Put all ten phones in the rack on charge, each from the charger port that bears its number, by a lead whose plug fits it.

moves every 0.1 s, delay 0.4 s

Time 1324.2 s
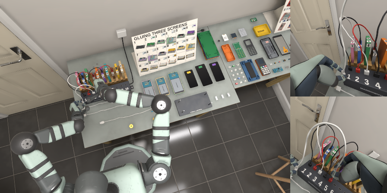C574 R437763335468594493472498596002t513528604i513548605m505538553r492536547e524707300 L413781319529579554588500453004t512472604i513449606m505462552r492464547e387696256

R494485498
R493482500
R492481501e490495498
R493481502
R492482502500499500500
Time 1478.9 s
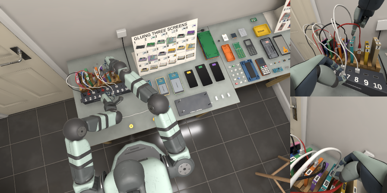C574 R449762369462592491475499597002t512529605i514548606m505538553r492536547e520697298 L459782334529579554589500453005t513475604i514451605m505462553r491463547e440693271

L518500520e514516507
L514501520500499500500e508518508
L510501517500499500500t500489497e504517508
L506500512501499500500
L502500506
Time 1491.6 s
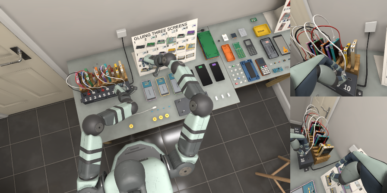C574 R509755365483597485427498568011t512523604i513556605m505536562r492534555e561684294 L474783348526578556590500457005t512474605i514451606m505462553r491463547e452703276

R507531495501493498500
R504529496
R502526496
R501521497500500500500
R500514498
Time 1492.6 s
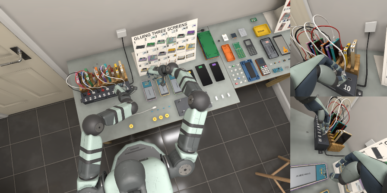C574 R517783361491598485415501552011t512523604i513556605m505536562r492534555e563696302 L474783348526578556590500457005t512474605i514451606m505462553r491463547e452703276

hold
R499499498
R498498498
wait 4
R498499499 L498499498 B500499500
R497499498 L497499498 B500498500
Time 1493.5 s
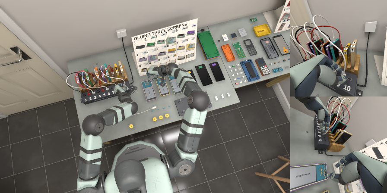C574 R517783361491598485415501552011t512523604i513556605m505536562r492534555e563696302 L474783348526578556590500457005t512474605i514451606m505462553r491463547e452703276

R496499498 L496499498 B500496500
R495499497 L495499498 B500495500
R494499497 L493499497 B499494500
R493499497 L492500497 B499494500
R491499497 L491499496 B499492500
R490499496 L491499497 B500491500
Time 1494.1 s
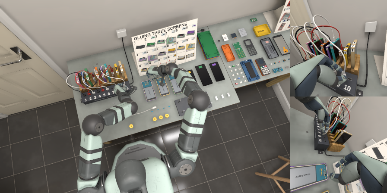C574 R517783361491598485415501552011t512523604i513556605m505536562r492534555e563696302 L474783348526578556590500457005t512474605i514451606m505462553r491463547e452702276

R489500496 L490499497 B500490500
R489499497 L489500497 B499489500
R488499496 L487499496 B499488500
R487499495 L486499495 B499487500
R486499495 L486498495 B499487500
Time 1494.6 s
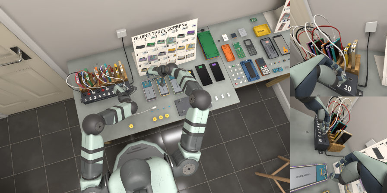C574 R516783361491598485415500552011t512523604i513556605m505536562r492534555e565696303 L474783348526578556590500457005t512474605i514451606m505462553r491463547e452701276

R485499496 L485499496 B499486500
R484499496 L485499496 B499485500
R484499495 L484500495 B499484501
R484499495 L484500495 B499484501
R483499495 L483499495 B499483500
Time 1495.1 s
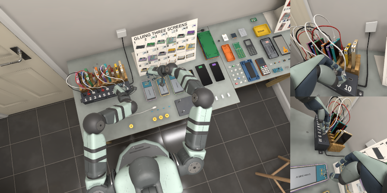C574 R516783361491598485415501552011t512523604i513556605m505536562r492534555e567695304 L473783347526578556590500457005t512474605i514451606m505462553r491463547e453700277

R482499495 L482499495 B499483500
R482499495 L482499495 B499482500
R482499494 L482499495 B499482500
R482499495 L482499495 B499482500
R482499495 L482499494 B498483500
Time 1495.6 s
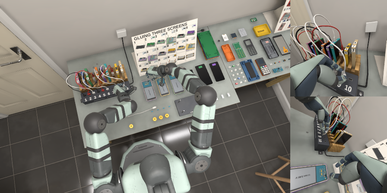C574 R516783361491598485415501552011t512523604i513556605m505536562r492534555e571695307 L473783347526578556590500457005t512474605i514451606m505462553r491463547e455697277

R481499495 L481500494 B498482500
R482499494 L481499495 B499482500
R483499495 L483499495 B499482500
R483500496 L483499496 B499483500
R483500495 L483500495 B499483500
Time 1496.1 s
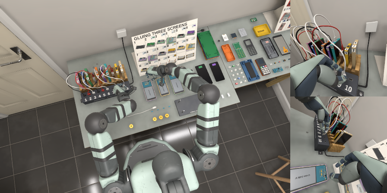C574 R516783361491598485415501552011t512523604i513556605m505536562r492534555e574695309 L473783347526578556590500457005t512474605i514451606m505462553r491463547e456696276

R483499494 L482499494 B499483501
R483499494 L483499495 B499483501
R484499495 L485499495 B499484500
R484499496 L485499495 B499484500
R486499496 L485499496 B499485500
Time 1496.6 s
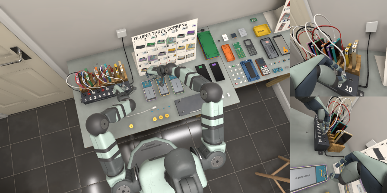C574 R515783361492598485414501552011t512523604i513556605m505536562r492534555e578695311 L472783347526578556590500457005t512474605i514451606m505462553r491463547e458695275

R486499496 L486499496 B499486500
R487499496 L487500496 B499487500
R488499496 L488500496 B499488500
R489499496 L489499496 B499488500
R490500496 L490499496 B499489500
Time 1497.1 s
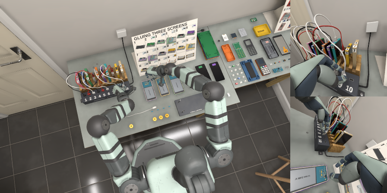C574 R515783361491598485414501552011t512523604i513556605m505536562r492534555e580696312 L472783347526578556590500457005t512474605i514451606m505462553r491463547e459694273

R491499496 L491499497 B499491500
R492499497 L492499498 B500492500
R493499497 L492499498 B500493500
R494500498 L493499498 B500493500
R496499498 L496499498 B499494500
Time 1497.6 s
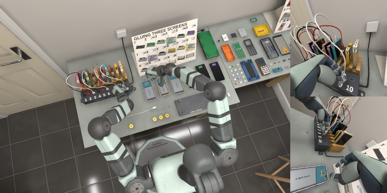C574 R515783361491598485414501552011t512523604i513556605m505536562r492534555e582697313 L472783347526578556590500457005t512474605i514451606m505462553r491463547e461694271

R497499498 L497499497 B499495500
R498499498
L499499498 B500499500
Lt502490497
hold
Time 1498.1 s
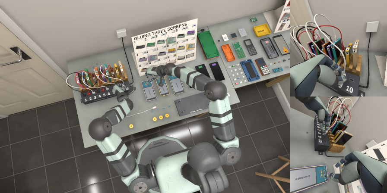C574 R515783361491598485414501552011t512523604i513556605m505536562r492534555e583697313 L472783347526578556590500457005t512474605i514451606m505462553r491463547e462694270

R500499499
L501499499
hold
hold
L502499499501498500500
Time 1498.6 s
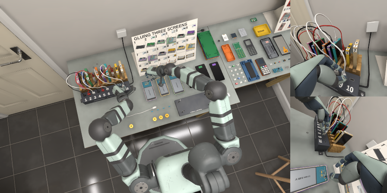C574 R515783361492598485414501552011t512523604i513556605m505536562r492534555e583698313 L472783347526578556590500457005t512474605i514451606m505462553r491463547e462694270

L503499499503496500500
L504500499504493499500
L505501499505490499500
L505501500506488499500
L505502501506487499500
L504502501507487499500
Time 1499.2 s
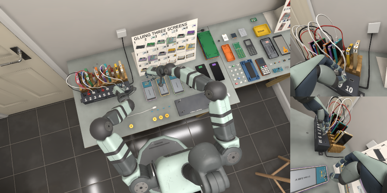C574 R515783361492598485414501552011t512523604i513556605m505536562r492534555e583698313 L473783347524576560593501462005t512474605i514451606m505462553r491463547e463694272

L505503500507487499500
L505504500507486499500
L505504501507486499500
L505504502507487499500e527516515
L504504502507487499500e532513514
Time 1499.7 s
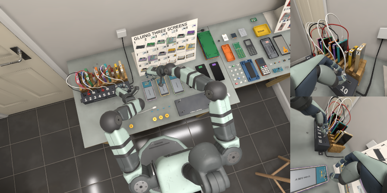C574 R515783361492598485414501552011t512523604i513556605m505536562r492534555e583698313 L474784348511568572599502484005t512474605i514451606m505462553r491463547e473700281

L504504502505486500500e535512512
L504504502503486500500e534512510
L504506503502486500500e532513508
L502506504501487500500e528513506
L502505504500490500500
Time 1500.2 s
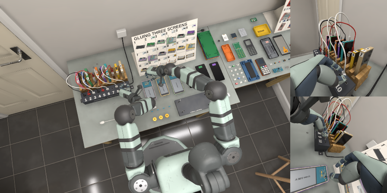C574 R515783361492598485414501552011t512523604i513556605m505536562r492534555e583698313 L475786349495560580600501506005t512474605i514451606m505462553r491463547e485705287

L501503503500493500500
hold
hold
hold
hold
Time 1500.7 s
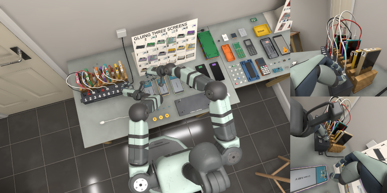C574 R515783361491598485414501552011t512523604i513556605m505536562r492534555e583698313 L476789352478559578596500527005t513474605i514451606m505462553r491463547e499711291

hold
L500500499500499500500t500492498i501509497
L500500499500498500500i501508497e506502501
L500500498500497500500t500493498m500500501
L500500499500497500500i501507497r500501501e510502500
L500501499500497500500t501494498
L500500499i500506498m500501501
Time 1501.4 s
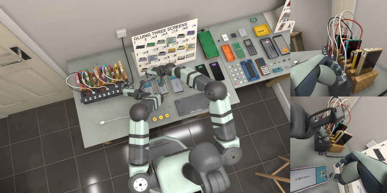C574 R515783361491598485414501552011t512523604i513556605m505536562r492534555e583698313 L476789352476559577596500529005t512474605i514451606m505462553r491463547e500713291

L500500499m500501502r500500501
L500501499
L500501499t501494499
hold
L500502499r501501501
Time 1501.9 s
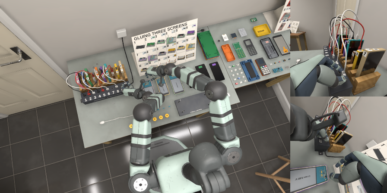C574 R515783361491598485414501552011t512523604i513556605m505536562r492534555e583698313 L476790352472559576594501534005t512475604i513451605m506463554r491464548e504713291

Lt500494499
L500499499
L500499499t499492498i501508498
Lr500499499
Lm500499499
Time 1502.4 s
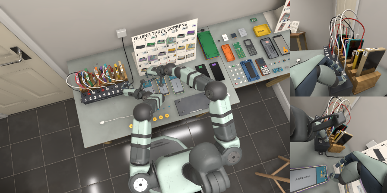C574 R515783361491598485414501552011t512523604i513556605m505536562r492534555e583698313 L476790352472558576594501534005t513475605i513451605m506463555r492465549e504714291

hold
hold
hold
L500499499t500491498i502510497m500500499r500500499
L500498498t500490497i502511496
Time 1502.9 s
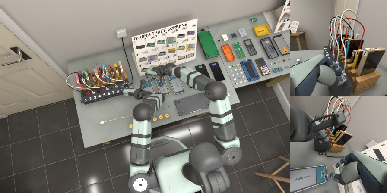C574 R515783361491598485414501552011t512523604i513556605m505536562r492534555e583698313 L476790352472558576594501534005t512475605i513451606m506463555r492464549e504714291

Lt500489497i502512496m500500499
L500499498t500492498i501508497
L500499498t501494498i501505498
Lm500501501r500500501
Lm500501502
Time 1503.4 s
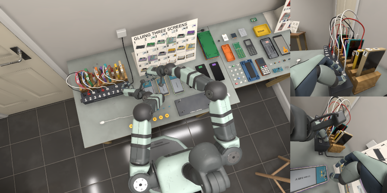C574 R515783361491598485414501552011t512523604i513556605m505536562r492534555e583698313 L476790352473559576594501534005t511475605i514451606m506462554r492464548e504713291

Lt501494499r500501502
hold
hold
hold
L500500498
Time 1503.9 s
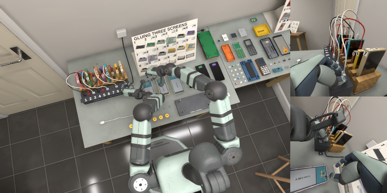C574 R515783361491598485414501552011t512523604i513556605m505536562r492534555e583698313 L476790352472559576594501534005t511475604i514451605m506463555r492465549e504713291

L500501498
hold
L500501499
hold
L500501499
L500502499t501493498i501507498
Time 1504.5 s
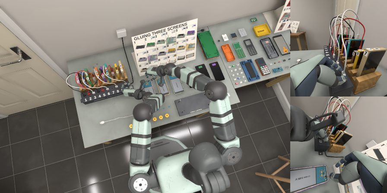C574 R515783361491598485414501552011t512523604i513556605m505536562r492534555e583698313 L476790351472558576594501534005t512475605i514451605m506463555r492465550e504713291

Lt501491498i501508498r500499499
L500499499t501490497i501509497m500499499
Lm500499498r500499498
hold
hold
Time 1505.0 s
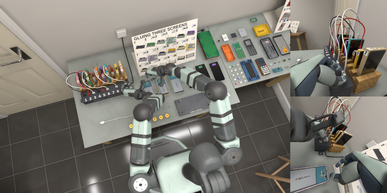C574 R515783361491598485414501552011t512523604i513556605m505536562r492534555e583698313 L476790351472558576594501534005t512475605i514451605m506463555r492465550e504714291

hold
hold
L500500499t501493498i500507498
L500501499t501492498
hold
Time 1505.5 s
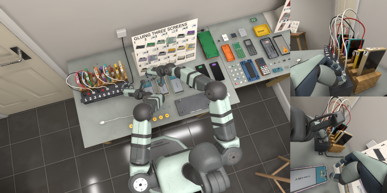C574 R515783361491598485414501552011t512523604i513556605m505536562r492534555e583698313 L476790351472559576594501534005t512475604i514451605m506462553r492464548e504714291

L500502499t501490498i501509497
Lt501489497i502511496
Lt501487496i502512495
L500502500t501485496i502513495
Lt502484495i503514495
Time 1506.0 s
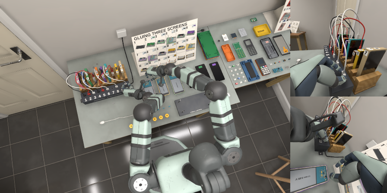C574 R515783361491598485414501552011t512523604i513556605m505536562r492534555e583698313 L476790351472558576594501534005t512475604i513451605m506462553r492464548e504714291

L500502499t502483494i503514494m500500499r499500499
hold
L499502499
hold
hold
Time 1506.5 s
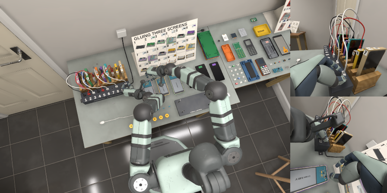C574 R515783361491598485414501552011t512523604i513556605m505536562r492534555e583698313 L476790352472558576594501534005t512475605i515452605m506462553r492464548e504714292

Lt503481494i501516493
L499503499t504473489i502524488
L499503499t504472488i500525487
L499503498t505475490i498523488
Lt508473488i502525486
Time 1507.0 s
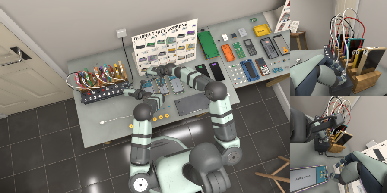C574 R515783361491598485414501552011t512523604i513556605m505536562r492534555e583698313 L476791352472558576594501534005t512474604i516452605m506462552r491464547e504714292

L499505499
Lt509472488i504524487
hold
hold
hold
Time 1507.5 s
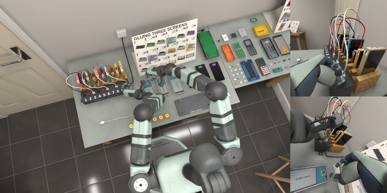C574 R515783360491598485414500552011t512523604i513556605m505536562r492534555e583698313 L476791351472558577594501534004t510474604i515453605m506462552r491464547e504715292

hold
hold
hold
L500500500
hold
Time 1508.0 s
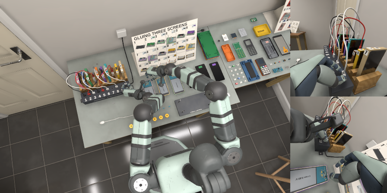C574 R515783361491598485414501552011t512523604i513556605m505536562r492534555e583698313 L476791351472558577594501534004t512474604i514453605m506462552r491464547e504715292

L500499500
L501498499
L501498499
Lt503478492i503517493
L500498499t502485496i501510497
